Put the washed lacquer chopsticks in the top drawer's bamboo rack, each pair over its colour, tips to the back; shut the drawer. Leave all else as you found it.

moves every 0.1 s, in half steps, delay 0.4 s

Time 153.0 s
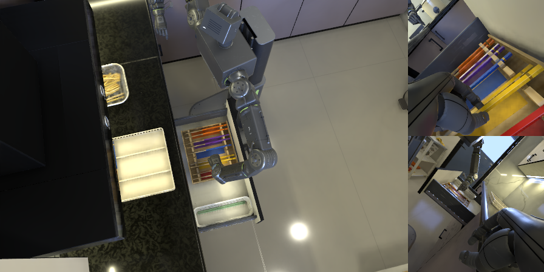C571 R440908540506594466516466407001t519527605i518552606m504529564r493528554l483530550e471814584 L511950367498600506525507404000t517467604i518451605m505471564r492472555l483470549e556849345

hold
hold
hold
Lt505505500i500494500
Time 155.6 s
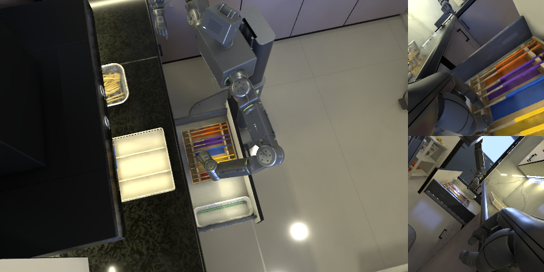C571 R440908540506594466516466407001t519527605i518552606m504529564r493528554l483530550e471814584 L495928367495600508547509412001t519473605i518448605m505471564r492472555l483470549e563843346

L379410484504452505500
L374420480502450506500
L367428478502450506500
L361438480502450506500e411488483
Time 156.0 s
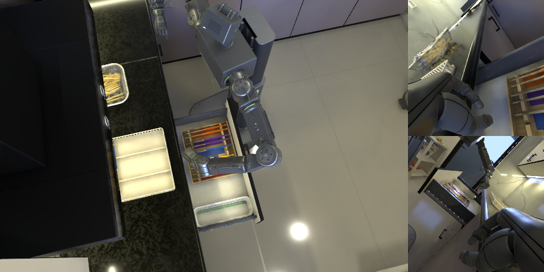C571 R440908540506594466516466407001t519527605i518552606m504529564r493528554l483530550e471814584 L478911366492599509567512427001t519473605i518448605m505471564r492472555l483470549e561841346

L356446480502450506500e396482485
L350458479501448507500
L347468479499448506500
L347478485499450506500
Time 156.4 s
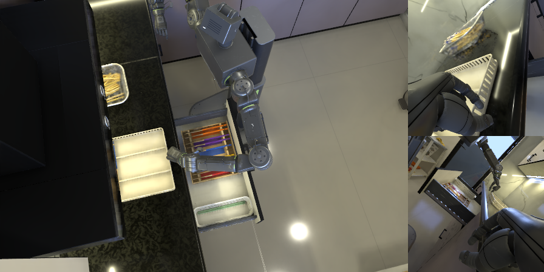C571 R440908540506594467516466407001t519527605i518552606m504529564r493528554l483530550e471814584 L460900364489599508582514444001t519473605i518448605m505471564r492472555l483470549e553841343

L346486490499450508500
L347496495499450508500
L349504494498450510500e362502537
Re501502502 L355512491496452508500e365510548
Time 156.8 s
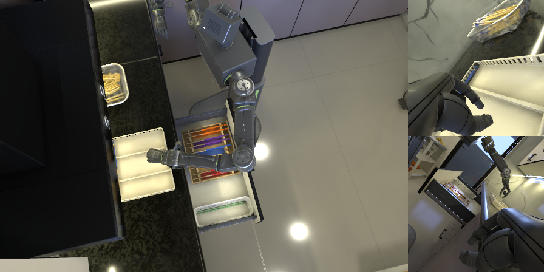C571 R440908540506594467516466407001t519527605i518552606m504529564r493528554l483530550e471814584 L434892361485599505595516472001t519473605i518448605m505471564r492472555l483470549e535838342

L365520488496454508500e374520555
L389528489496460508500e394528554
L411534491496468508500
L440538493497478505500
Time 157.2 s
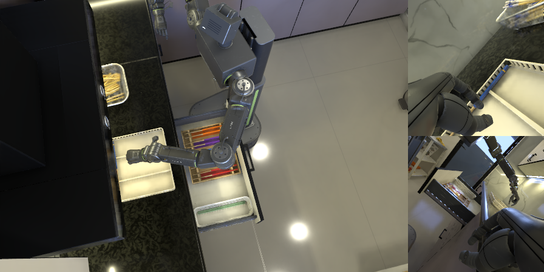C571 R440908540506594467516466407001t519527605i518552606m504529564r493528554l483530550e471814584 L409891360481598501598519497001t519473605i518448605m505471564r492472555l483470549e514837345

L463538497497486503500
L483530498
hold
hold
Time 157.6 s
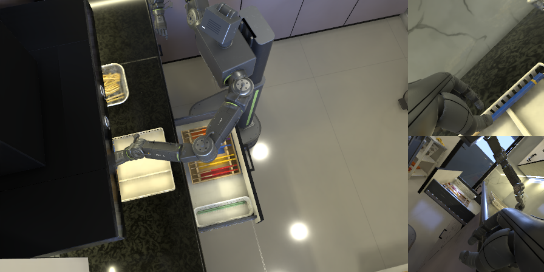C571 R440908540506594466516466407001t519527605i518552606m504529564r493528554l483530550e471814584 L391895359478597496596522517001t519473605i518448605m505471564r492472555l483470549e496840353

hold
L503500497
hold
L504500499500500503500
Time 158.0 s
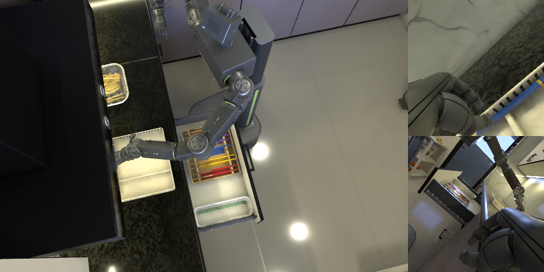C571 R440908540506594466516466407001t519527605i518552606m504529564r493528554l483530550e471814584 L387900358478597495595523521001t519473605i518448605m505471564r492472555l483470549e491844357

L508500501499500508500
L514500501497500515500
L520500502495502522500
L521502500495502525500
L518514500
L511526501
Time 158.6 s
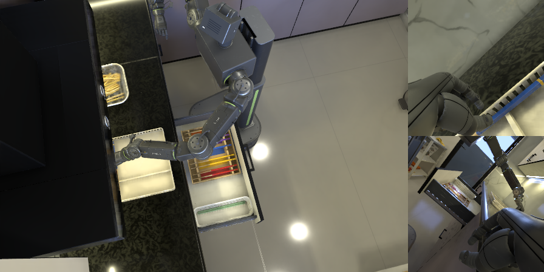C571 R440908540506594466516466407001t519527605i518552606m504529564r493528554l483530550e471814584 L387900358477597494595524521001t519473605i518448605m505471564r492472555l483470549e492845357

L506532501
L501528502500500503500
L501522502
L503514500
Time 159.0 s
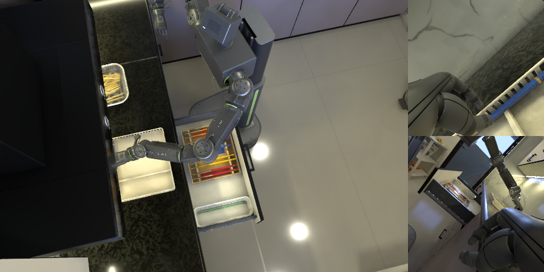C571 R440908540506594466516466407001t519527605i518552606m504529564r493528554l483530550e471814584 L390901358465594492591535520001t519473605i518448605m505471564r492472555l483470549e497849354

L511508501
L521506503i500500501
L529504504
L534504506i500505500
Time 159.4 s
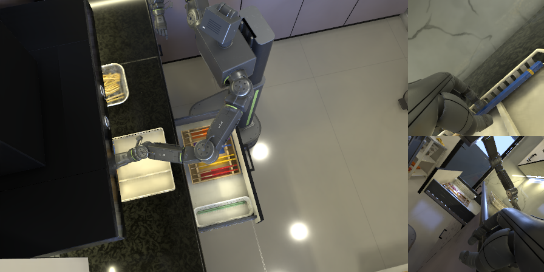C571 R440908540506594466516466407001t519527605i518552606m504529564r493528554l483530550e471814584 L390905359464593492591537520001t519473605i518448605m505471564r492472555l483470549e498853354

L535502505i500509498e524496485
L531502506
L524490504
L511476501502500496500
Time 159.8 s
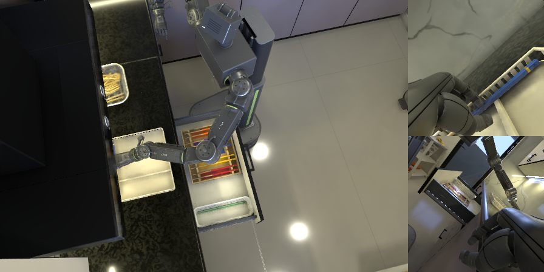C571 R440908540506594466516466407001t519527605i518552606m504529564r493528554l483530550e471814584 L392906359463593491590538520003t519473605i518443607m505471564r492472555l483470549e500854353

L493470498504500483500i500504499
L479468494505500472500
L481476495505500472500
hold
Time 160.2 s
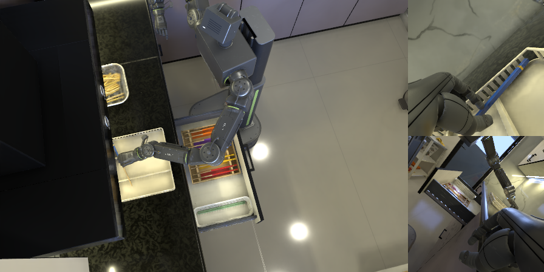C571 R440908540506594466516466407001t519527605i518552606m504529564r493528554l483530550e471814584 L397905360463592491590538520000t519473605i518449606m505471564r492472555l483470549e504854351

L497490500
hold
hold
hold
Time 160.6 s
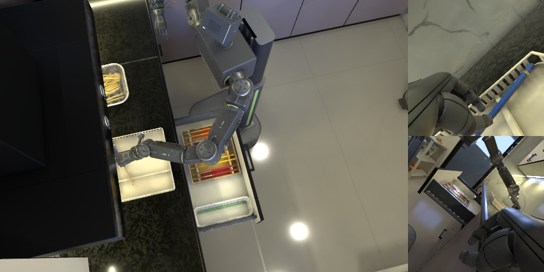C571 R440908540506594466516466407001t519527605i518552606m504529564r493528554l483530550e471814584 L395902360473596494594528521000t519473605i518453605m505471564r492472555l483470549e499847352

Li500498500
Li500496501
Li500496501
hold
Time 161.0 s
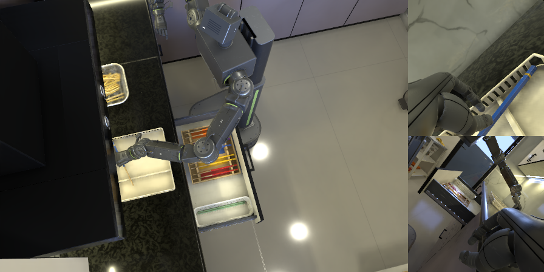C571 R440908540506594466516466407001t519527605i518552606m504529564r493528554l483530550e471814584 L394901360477597494595524521000t519473605i518453605m505471564r492472555l483470549e497845353

Li500498500
hold
hold
hold
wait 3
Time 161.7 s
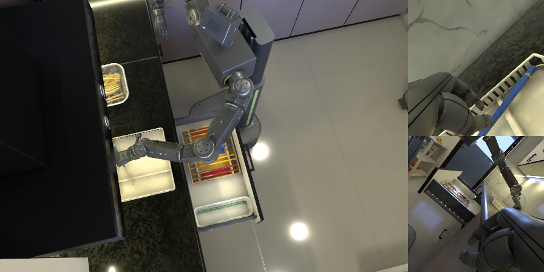C571 R440908540506594466516466407001t519527605i518552606m504529564r493528554l483530550e471814584 L394901360477597494595524521001t519473605i518448605m505471564r492472555l483470549e497845353

hold
L504498499
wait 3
L502500499502494493500
L500500500506486485500
L498500501509480480500
L498498501509476477500
L498496501509474477500
L497496500508474475500
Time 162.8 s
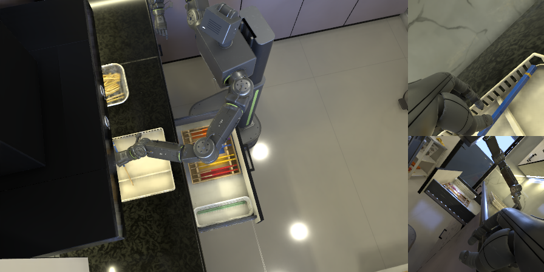C571 R440908540506594466516466407001t519527605i518552606m504529564r493528554l483530550e471814584 L394901359478597495595522522001t519473605i518448605m505471564r492472555l483470549e497844353

L498498501508476475500e456486532
L499500498508476478500
L500510497506484485500
L500520497502490490500
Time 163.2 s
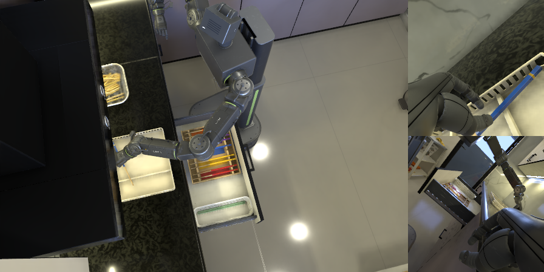C571 R440908540506594466516466407001t519527605i518552606m504529564r493528554l483530550e471814584 L394901360491600498593509535001t519473605i518448605m505471564r492472555l483470549e493843356

L503526497
L504526499
L504522499
L504516499
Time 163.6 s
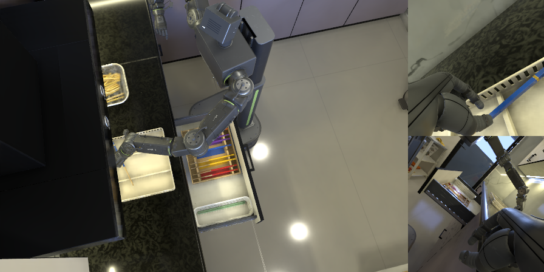C571 R440908540506594466516466407001t519527605i518552606m504529564r493528554l483530550e471814584 L394901360502600501589497546001t519473605i518448605m505471564r492472555l483470549e487841360

L503510500
hold
hold
hold
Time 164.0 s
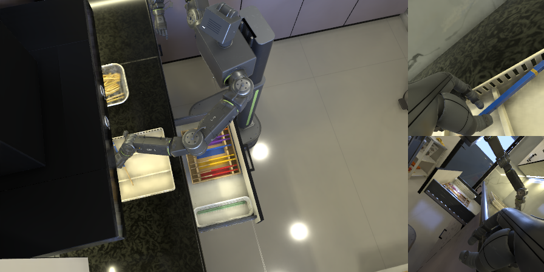C571 R440908540506594466516466407001t519527605i518552606m504529564r493528554l483530550e471814584 L394905360504600501588496547001t519473605i518448605m505471564r492472555l483470549e486843361

hold
Lt498495500i500506500
hold
Lt499496500
Lt500497500
Lt500496499i499504499
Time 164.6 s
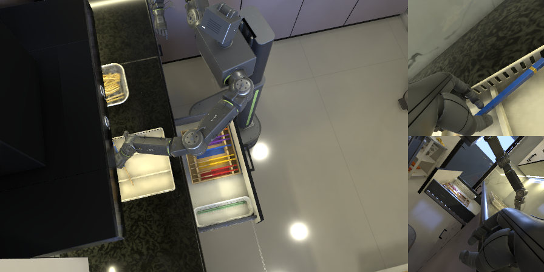C571 R440908540506594466516466407001t519527605i518552606m504529564r493528554l483530550e471814584 L394906360504600501588496547001t519473605i518448605m505471564r492472555l483470549e486844361

Lt500494498i499505498
Lt500493498i499506498
Lt500493498i500507497
Lt500492497i500508497
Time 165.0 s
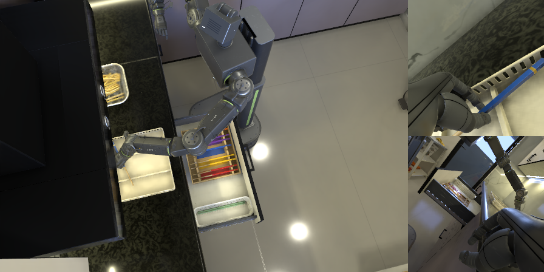C571 R440908540506594466516466407001t519527605i518552606m504529564r493528554l483530550e471814584 L394906360504600501588496547000t518469605i518452606m505471564r492472555l483470549e486844361

hold
hold
L507488499
L513474503
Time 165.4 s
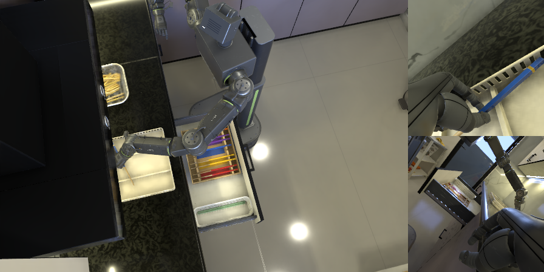C571 R440908540506594466516466407001t519527605i518552606m504529564r493528554l483530550e471814584 L394906360504600501588496547000t517468605i517452606m505471564r492472555l483470549e486844361

L528454505501504502500
L545438507501510502500
L573436512498520501500e572458445
L599440516498530501500e595458439
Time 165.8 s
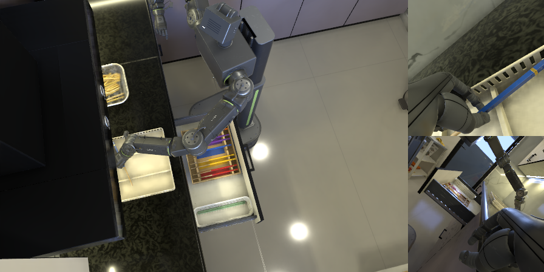C571 R440908540506594466516466407001t519527605i518552606m504529564r493528554l483530550e471814584 L394906360504600501588496547000t517468605i518452605m505471564r492472555l483470549e486844361

L623456522498540501500e615468435
L637472524498546501500e629480439
L643488524498550501500e634492448
L646498522498550501500e637498458
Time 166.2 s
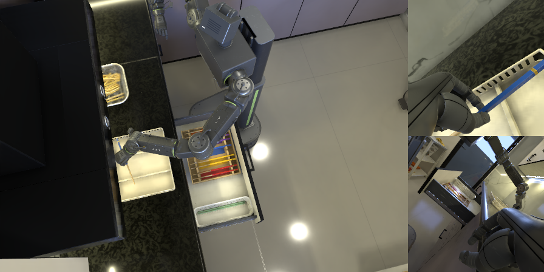C571 R440908540506594466516466407001t519527605i518552606m504529564r493528554l483530550e471814584 L401897361503600500591497541000t517468605i518452605m505471564r492472555l483470549e492839356

L650504521498552501500
L652506519498552501500
L654504522498552501500
L654504525497552503500
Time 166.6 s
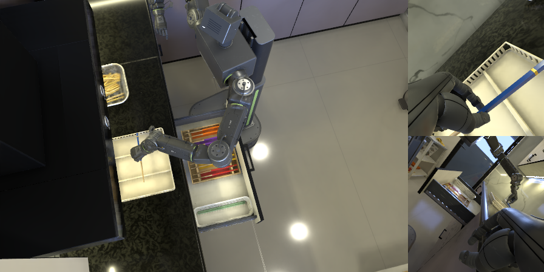C571 R440908540506594466516466407001t519527605i518552606m504529564r493528554l483530550e471814584 L422893364501600498598499519000t517468605i518452605m505471564r492472555l483470549e511835346

L651506525498552504500
L647510523500550503500
L644514523500550503500
L644518523500550503500
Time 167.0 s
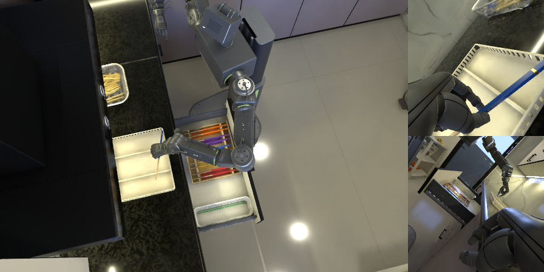C571 R440908540506594466516466407001t519527605i518552606m504529564r493528554l483530550e471814584 L445893367499600496600501491000t517468605i518452605m505471564r492472555l483470549e534836342

L643526524500552503500e631518557
L638534525501552502500e621518561
L630548524501552502500e603516560
L621560524503552500500e582510554
